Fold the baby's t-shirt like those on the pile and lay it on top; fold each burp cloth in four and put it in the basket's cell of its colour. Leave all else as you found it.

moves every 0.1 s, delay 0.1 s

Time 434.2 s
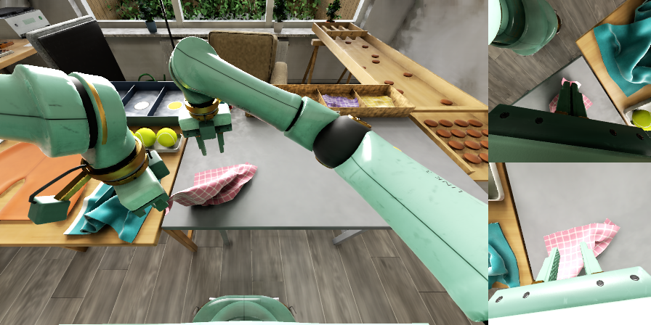C552 R478586328500600500597500525037e544551302 L459579285500600500434500575002e387521282 E500552

R490502492500492501500e494500499 L499496498
R495501496500496501500
hold
hold
hold
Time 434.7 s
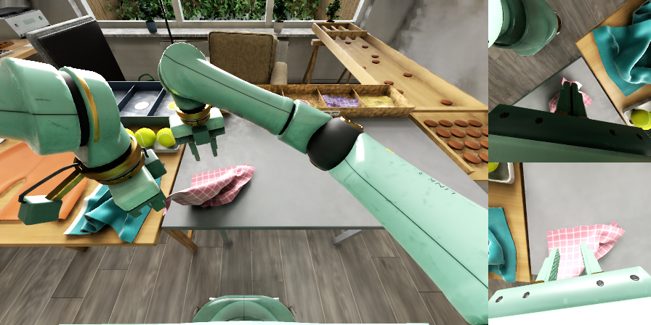C551 R475586325500600500594500535037e541551301 L459577284500600500434500575002e386520281 E500552

hold
R498504499500502500500 L500500499500497500500
R495509498500503500500 L500500499500494500500
R491514497500505500500 L500500498500490500500
R489517496500506500500 L501500498500488500500
R487518495501507499500 L501500498500486500500
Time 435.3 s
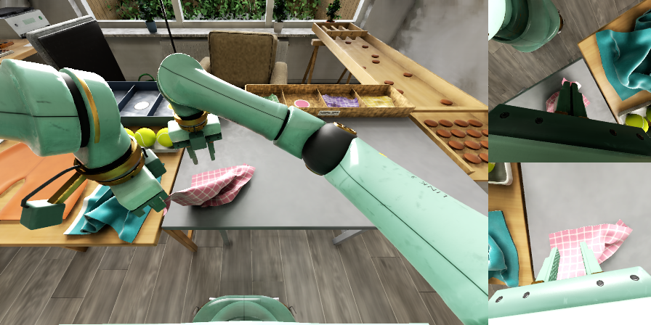C552 R472591325500600500596500529037e539553300 L459578284500600500426500567002e386520281 E500552

R486517495501506498500 L501500499500486500500
R485516494501506498500 L500500499500486500500
R485514493501506498500 L500500499500487500500
R488511493501505499500 L500500499500489500500
R491507495500503499500 L501500499501493500500
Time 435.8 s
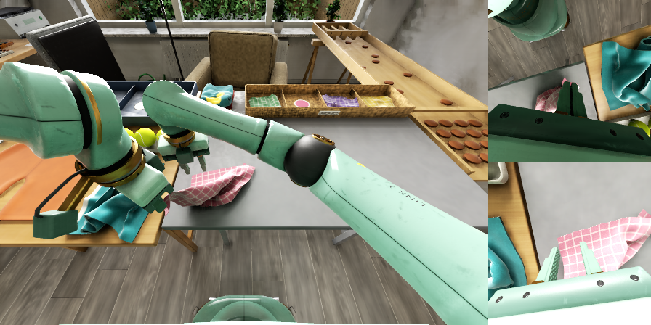C552 R465600322503600501598497518037e531557296 L459578284500600500412500548001e387518281 E500552

L501500499500496500500
hold
hold
R500500499
R500501499
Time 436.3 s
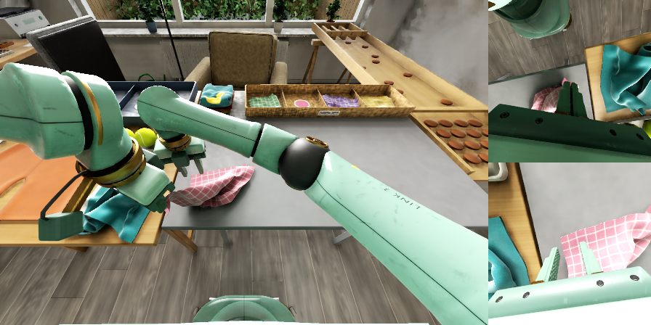C551 R463601321504600500598496517037e528557295 L459578284500600500410500543001e387517281 E500552

R500505499
R499509500
R499514500
R499515500
R500513499
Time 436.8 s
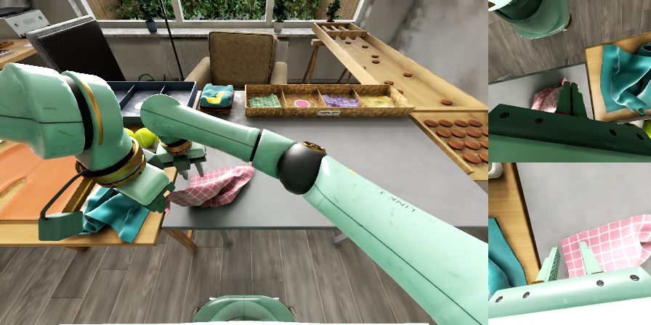C551 R463606321504600500598496517037e528559294 L459578284500600500410500543001e387517281 E500552

R500509500501500500495
hold
R502502500500500500493
hold
R503501500500500499492
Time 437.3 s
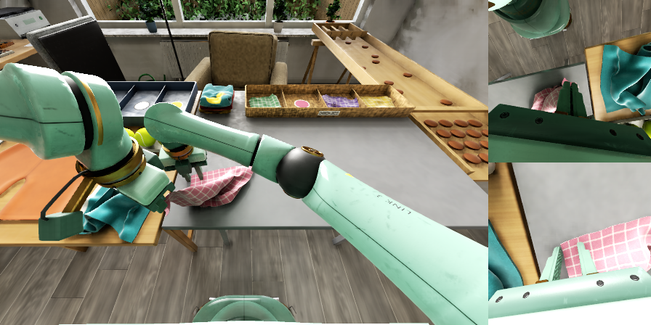C551 R462609321503600501599497517028e528561293 L459578284500600500410500543001e387517281 E500552

hold
R502501500500500499497
R502501500
R502501500500500500495
R503501500
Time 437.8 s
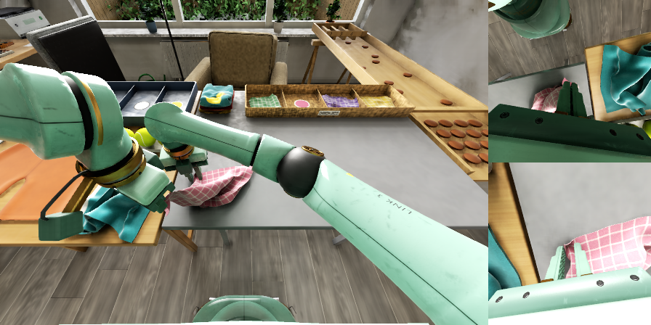C551 R463609321505600501598495517013e528561293 L459578284500600500410500543001e387517281 E500552

R502501500500501499496
R502501500
R502501499500500499497
hold
R502502500
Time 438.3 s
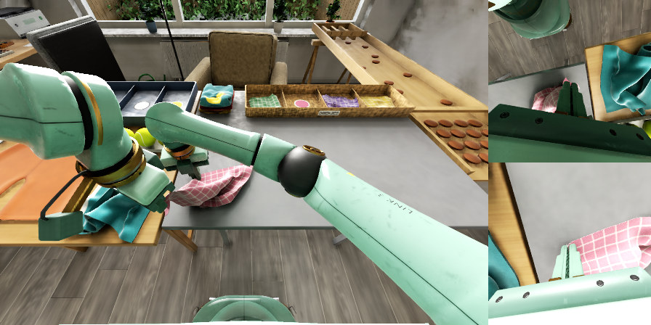C551 R464608321506600501598494516002e529561294 L459578284500600500410500543001e387517281 E500552

R502502500
hold
R502502500
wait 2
R505495501500503501500
R508488503500506502500 L500499500501501500500
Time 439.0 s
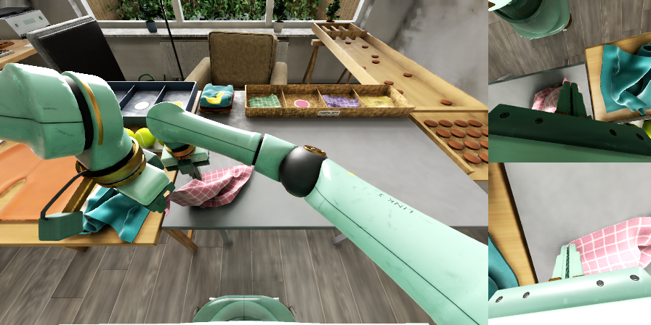C551 R464609322505600501598494517002e529561294 L459578284500600500410500543001e387517281 E500552

R510482504500507503500 L500497500
R510481503499507503500 L500496500500501500500
R511481503499508502500 L500496500
R512482504500508502500 L500497501500501500500
R514481504500511502500 L501495502500504500500
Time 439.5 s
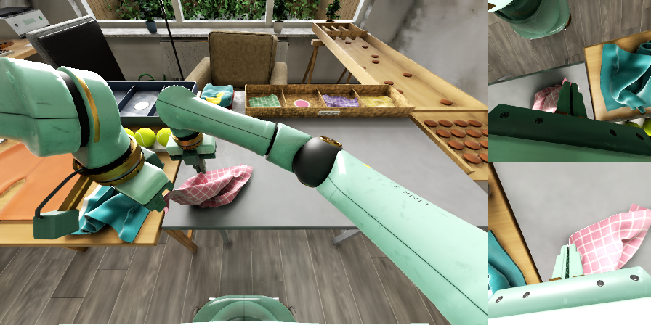C551 R469601323501600500600499504002e536558298 L459577284500600500410500544001e387516280 E500552

R515480503500513501500 L501494503500507500500
R517479504500515500500 L501493504500509499500
R518479504500515500500 L501492506500509499500
R518479504500515501500 L501491507500509500500
R519479505500515501500 L502490509501509500500
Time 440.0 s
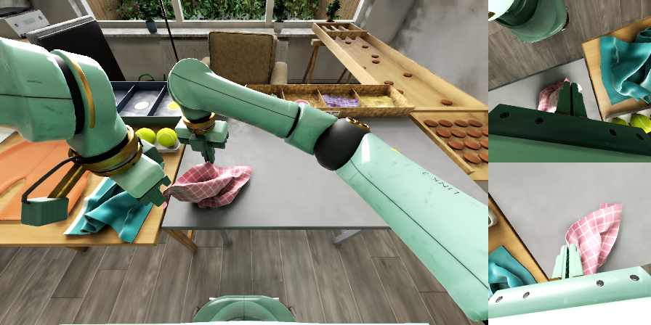C551 R478590326499600501598501481002e546551302 L460574286502600500416501555001e387516280 E500552

R520478505500515501500 L502490510501509499500
R520478505500515500500 L501489511500509499500
R520478505500515500500 L501489511500509500500
R520478505500515500500 L502489512501509500500e503502504
R519478506500515501500 L503488513502510500500
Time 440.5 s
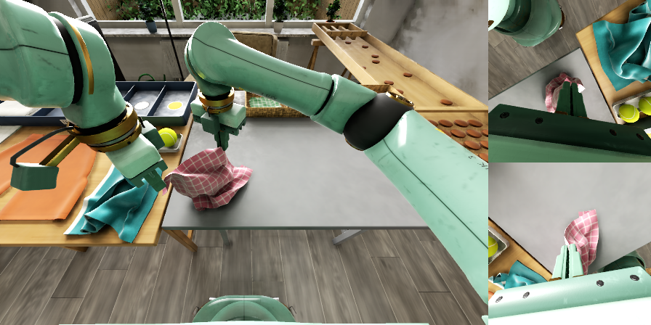C551 R488579329498600503589503455002e556541305 L460569292502600500427502568001e388515281 E500552

R518479507501515502500 L503487514502510500500
R519479507502515502500e518488500 L504487516503511500500
R521478507502515502500e520487499 L505486519503511500500
R520479507502515502500 L505485520504511500500
R519479508502515502500 L506484521504511499500
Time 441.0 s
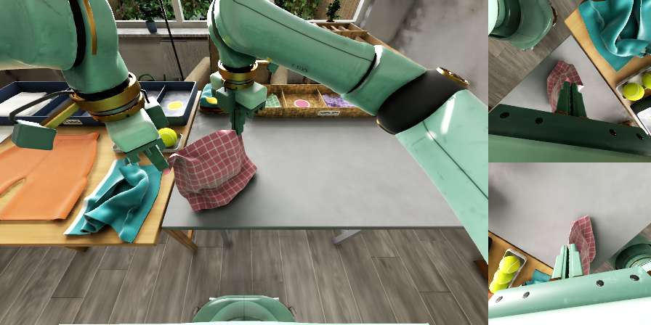C551 R498568332496600506574507433002e566533305 L462562300503600503441499581001e390515283 E500552

R519479507502515502500 L506484522504511499500
R519479508502515502500 L506484524503511500500
R519479508502514502500 L507484524503510500500
R518480508502514502500 L507484524504510500500
R517481507502515502500 L507485524504511500500
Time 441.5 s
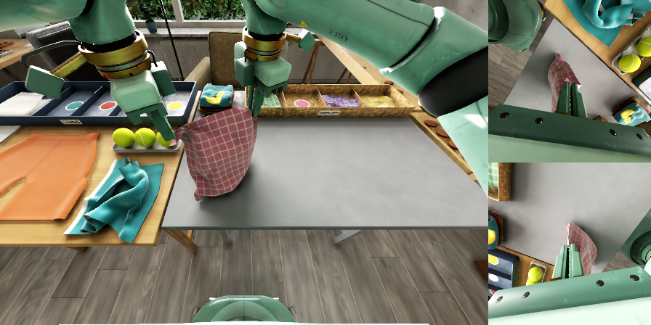C552 R508557337494599511553512416002e575524303 L465554312505600508458495590001e395514286 E500552

R515482507503515502500 L506486524504511500500
R515482508503513502500 L506486524505509500500
R514483508503511503500 L507486524506508500500
R514483509503511503500 L506486525506507500500
R513484509503511503500 L507486525506507501500
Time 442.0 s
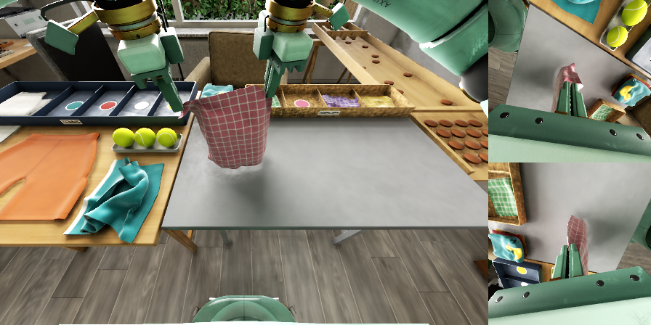C551 R517548341493598517530518406002e582518300 L468547325507599514474488596001e401513291 E500552

R512484509503510503500 L506487525506507501500
R512485509504510504500 L506487525506508501500
R512485509504510504500 L506487526506508500500
R511486509503510503500 L507487526507507500500
R510486510503511503500 L506487527507507500500
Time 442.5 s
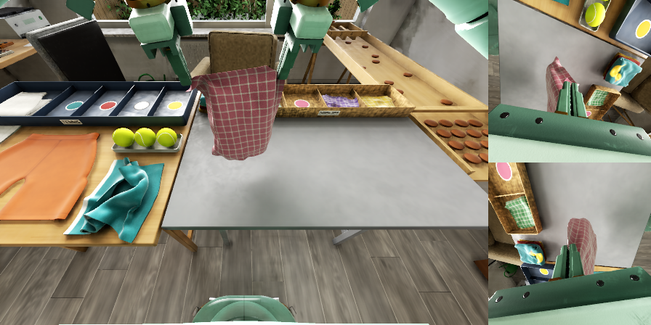C551 R523540346491597524510525404002e586514297 L472540338508597522488479597001e408514295 E500552

R509487509503510503500 L505487526506507501500
R506491505502506502500 L503492517504504501500
hold
hold
L499499499
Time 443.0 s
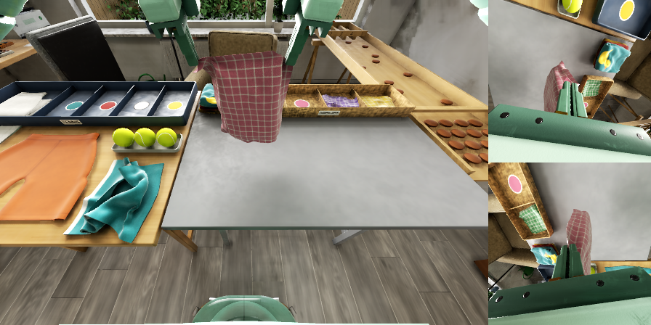C552 R527535349490595529497529404002e587512296 L474536348510595529497472596001e414514297 E500552

hold
hold
hold
hold
hold
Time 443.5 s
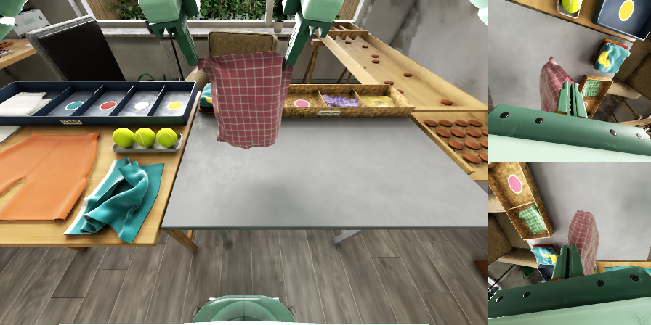C552 R527535349491595529497529404002e587512296 L474536348510595529496471596002e414514297 E500552

hold
hold
hold
hold
hold
